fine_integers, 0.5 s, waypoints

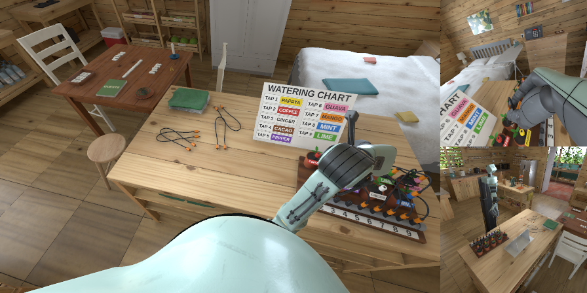R 519 -296 1151, 76 -2 -64, -2 -100 1, 0, tips 16 44 147, 22 69 149, 8 54 75, -14 52 67. Base. Camera 102 18 1575, 59 15 -79, 25 -97 0
51926,-29637,115135,28328,-187,13180,0,1635,4419,14734,2207,6865,14949,832,5400,7535,-1355,5182,6721,0,0,0

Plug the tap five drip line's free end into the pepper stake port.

52182,-30216,116325,28089,-420,13606,0,2180,6654,13877,2562,4568,13950,829,5400,7521,-1353,5186,6713,1,0,-1
